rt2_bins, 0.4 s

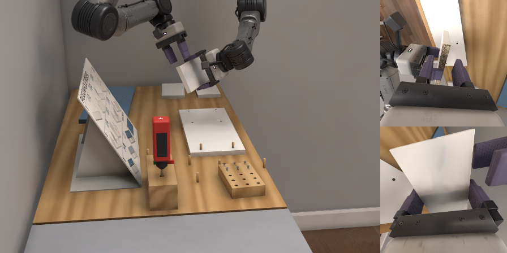R 42 44 971, 87 25 -43, 41 12 90, 93. L 65 100 1035, -42 -12 -90, 86 25 -43, 42. Base. Camera -1131 1452 1477, 61 -71 -36, -76 -65 -1

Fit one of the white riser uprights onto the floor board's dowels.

0 128 128 128 128 128 128 31 112 122 97 128 127 128 142 128 128 128
